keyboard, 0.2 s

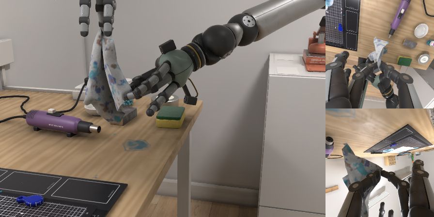R -68 220 789, -82 38 -44, 44 -7 -89, 0, tips 0 -8 147, 23 84 143, 0 9 147, -23 77 145. L -117 85 834, 0 100 0, 12 0 99, 0, tips 0 9 145, 23 -77 145, 0 -6 148, -23 -78 145. Camera 366, 0 31 95, 100 1 0

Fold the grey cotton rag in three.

R> d5 r4 w3 e1 l3 L> a2 f1 w3
